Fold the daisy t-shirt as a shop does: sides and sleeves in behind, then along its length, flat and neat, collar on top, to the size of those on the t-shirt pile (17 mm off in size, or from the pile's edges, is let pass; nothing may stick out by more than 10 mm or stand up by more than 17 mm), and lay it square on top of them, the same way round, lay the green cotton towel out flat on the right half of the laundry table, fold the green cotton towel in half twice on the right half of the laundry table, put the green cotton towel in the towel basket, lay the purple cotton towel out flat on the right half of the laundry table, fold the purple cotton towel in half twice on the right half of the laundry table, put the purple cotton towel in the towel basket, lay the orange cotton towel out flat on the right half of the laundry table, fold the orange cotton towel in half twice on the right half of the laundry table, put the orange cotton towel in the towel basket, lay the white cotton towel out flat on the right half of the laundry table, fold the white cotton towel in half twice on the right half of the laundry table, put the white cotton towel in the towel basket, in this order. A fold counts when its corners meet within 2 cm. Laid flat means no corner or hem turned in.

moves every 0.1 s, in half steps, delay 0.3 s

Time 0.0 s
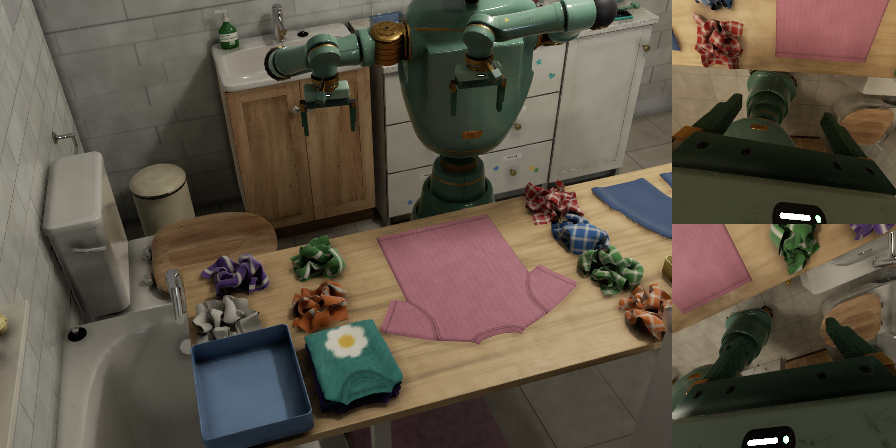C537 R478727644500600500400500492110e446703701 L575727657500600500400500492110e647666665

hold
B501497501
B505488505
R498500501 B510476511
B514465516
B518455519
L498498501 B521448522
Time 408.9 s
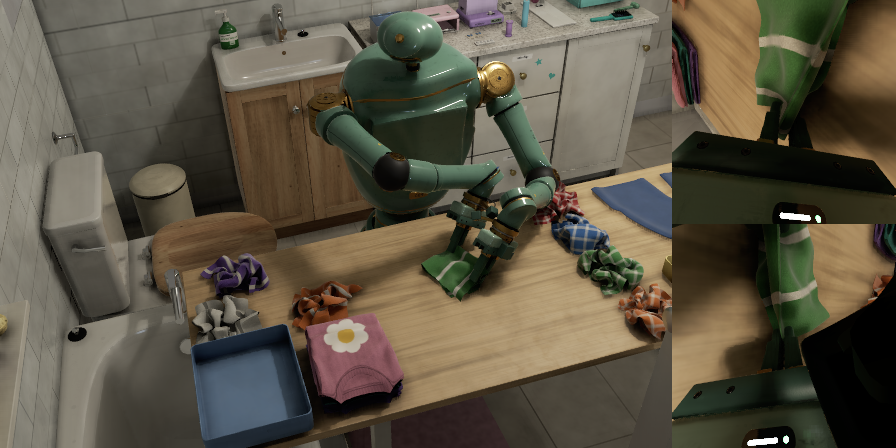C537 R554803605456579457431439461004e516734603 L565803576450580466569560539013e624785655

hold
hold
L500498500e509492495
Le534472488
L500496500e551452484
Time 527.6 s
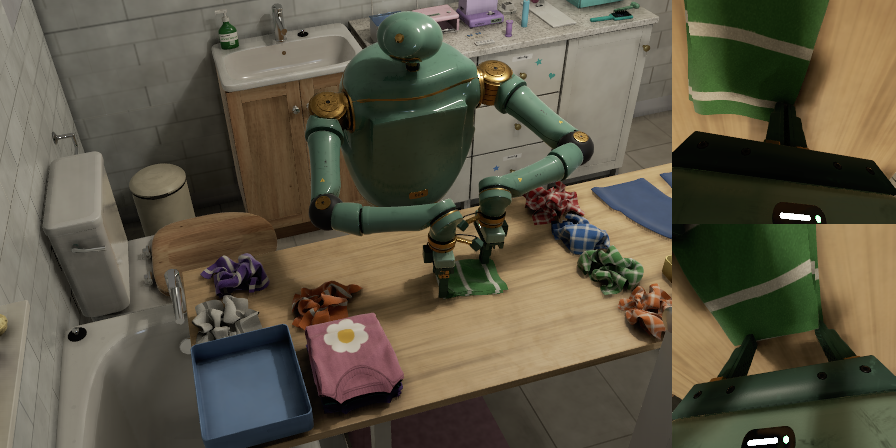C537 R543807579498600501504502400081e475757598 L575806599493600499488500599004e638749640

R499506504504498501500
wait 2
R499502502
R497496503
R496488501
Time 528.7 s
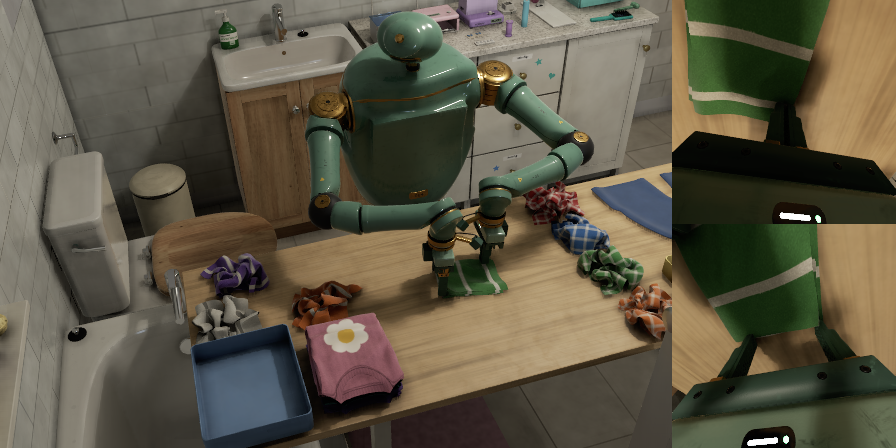C537 R543804580498600503504503400081e474755597 L575806598493600499488500599004e638749640

hold
R498494499501508496460
R495490497502516493460
R493486496505524488460
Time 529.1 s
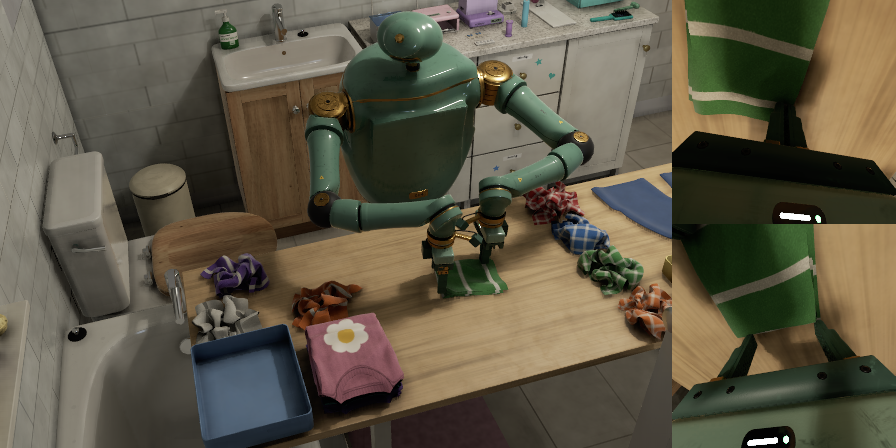C537 R542803579498600503504504400081e474754597 L575806598493600499488500599004e638749640

R492482492506528484485
R489482491506530484500
R489484491506532484500
R492486492506532484500
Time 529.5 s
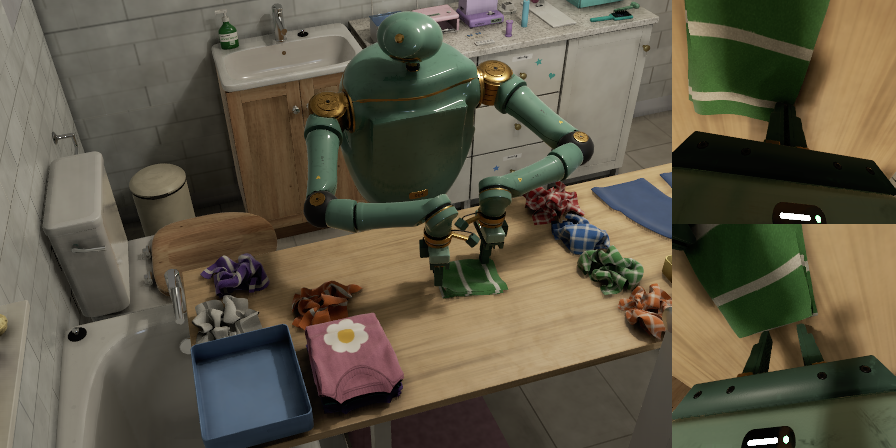C537 R541801579503600505494505400036e471753597 L575806598493600499488500599004e638749640

R493486491506532484500
R495488491506532484500e470514512
R493492491505530482500
R493494491505530482500
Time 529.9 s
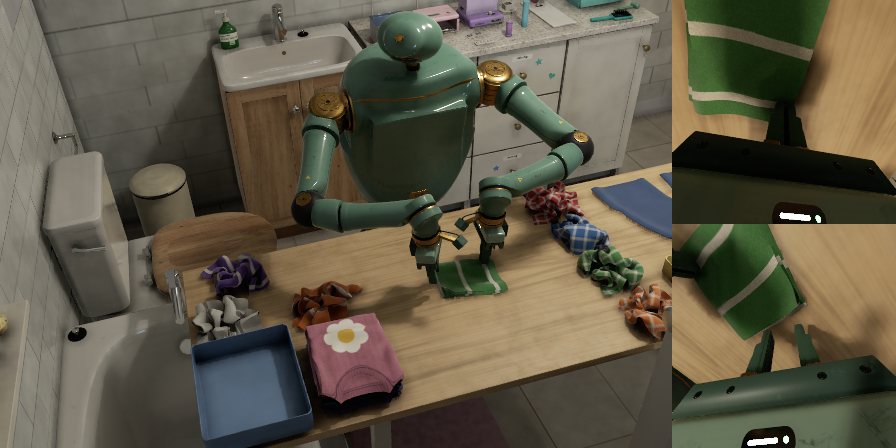C537 R539797577517598507472511405030e463754598 L575806598493600499488500599004e638749640

R493496491508532483500
R496496493510530485500
R496498495514528484500
R496500493517526485500
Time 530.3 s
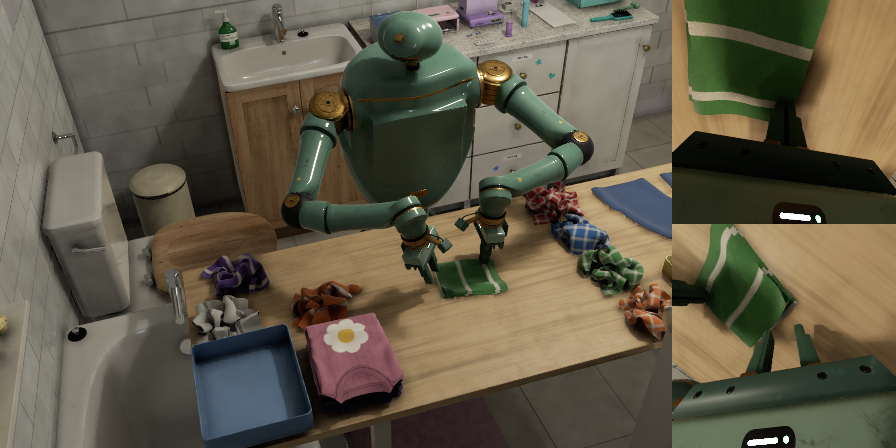C537 R538796575531595505453520414030e456757601 L575806598493600499488500599004e638749640

R496500493518526484500
R498500492520526484500
R498502492520526484500
R498502494520526484500
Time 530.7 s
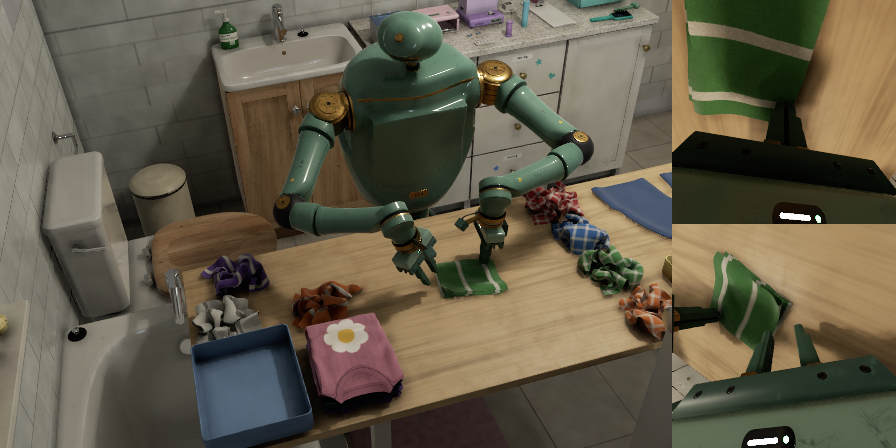C537 R537795573542590506439534429030e451759603 L575806598493600499488500599004e638749640

R498502494520526484500
R498504492518526484500
R498504492518526484500
R498504494520526484500
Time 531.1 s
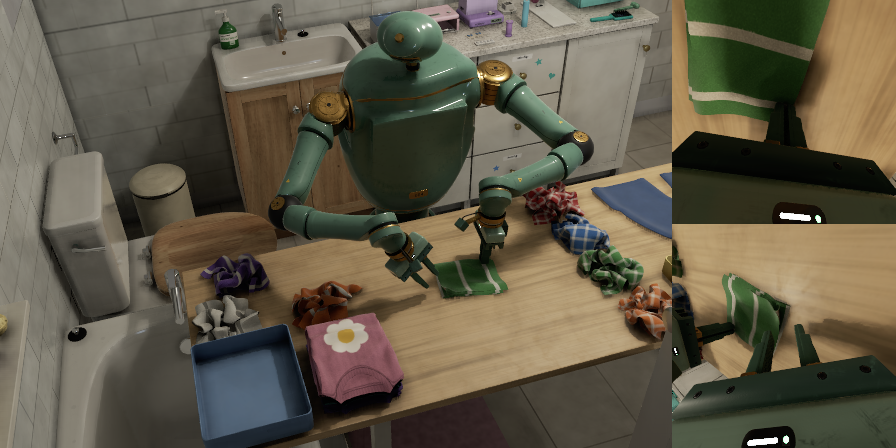C537 R537796572556582510431553451030e447762607 L575806598493600499488500599004e638749640

R500504494520526484500
R500506494518526484500
R498508494518524484500
R499508496515520487500
